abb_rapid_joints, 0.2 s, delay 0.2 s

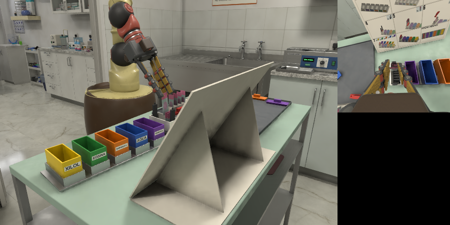R joints 62 -2 26 108 50 34 -73, 399 -445 1032, 56 -15 -82, -44 -89 -14, 25. Torso joints 159. Base. Camera 654 -1190 1226, -28 90 -32, 95 30 0
MoveAbsJ [62.2,-2.3,25.6,108.1,50.4,33.6,-73.1], vmax, fine, tool0;
g_MoveTo 25.1;
Set_torso [158.9];
Set_base [0.0,0.0,0.0];

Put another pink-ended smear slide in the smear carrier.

MoveAbsJ [62.5,-2.5,28.8,107.8,55.5,31.7,-79.4], vmax, fine, tool0;
g_MoveTo 17.4;
